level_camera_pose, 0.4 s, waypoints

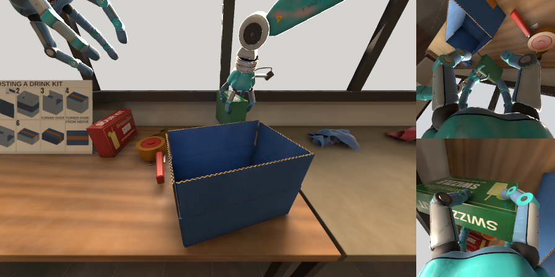R 95 145 488, -8 94 33, -58 22 -79, 74, tips 0 -41 122, 41 0 122, 0 46 123, -45 0 123. L -179 -9 277, 56 82 13, -80 57 -18, 69, tips 0 42 123, 41 0 123, 0 -41 124, -41 0 123. Base. Head -16 30. Camera 343, 0 50 86, 100 0 0
R524536372492594533442522421074t500500500i500500500m500500500r500500500 L455498319556582513420557482069t500500500i500500500m500500500r500500500 B500500500 E500500

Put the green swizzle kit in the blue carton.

R521513364474592531440510421059t500533487i455500478m498452480r548500479 L455498319556582513420557482126t500531499i532500500m500468500r469500500
